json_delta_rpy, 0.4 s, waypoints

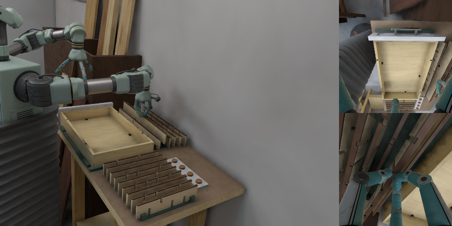R 616 -296 96, 0 -1 -100, -90 44 0, 6, tips 0 -16 145, 5 6 142, -5 6 142. L 477 52 266, 0 0 -100, 100 9 0, 142, tips 0 109 127, 95 -55 129, -95 -55 129. Base. Camera -638 -1131 715, 82 44 -37, 50 -86 11

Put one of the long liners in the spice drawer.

{"right": {"position": {"x": -8.5, "y": 5.9, "z": 52.6}, "rotation": {"roll": 0.5, "pitch": 0.2, "yaw": 0.5}, "grip": 0.08, "thumb": {"thumb_x": 0.0, "thumb_y": 22.8, "thumb_z": -13.6}, "index": {"index_x": -20.5, "index_y": -15.2, "index_z": -17.3}, "middle": {"middle_x": 18.9, "middle_y": -14.9, "middle_z": -16.5}}, "left": {"position": {"x": -0.3, "y": 0.0, "z": 0.2}, "rotation": {"roll": 0.0, "pitch": 0.0, "yaw": 0.4}, "thumb": {"thumb_x": 0.0, "thumb_y": 0.1, "thumb_z": -0.2}, "index": {"index_x": 0.9, "index_y": -0.6, "index_z": -1.0}, "middle": {"middle_x": -0.9, "middle_y": -0.6, "middle_z": -1.0}}}
